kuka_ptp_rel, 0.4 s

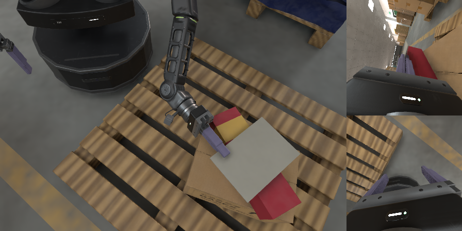R joints -19 19 -8 103 -19 64 20, 489 -162 523, 0 0 -100, 0 -100 0, 110. L joints 41 71 34 74 -9 -58 -135, 805 441 439, 89 45 0, 0 0 -100, 1. Torso joints 80. Camera 962 255 1050, -44 8 -90, 15 99 2

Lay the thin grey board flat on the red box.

L: PTP_REL {A1 -0.43, A2 2.02, A3 -0.87, A4 -2.19, A5 -0.72, A6 -0.03, A7 1.05}
L: GRIP(0.2)
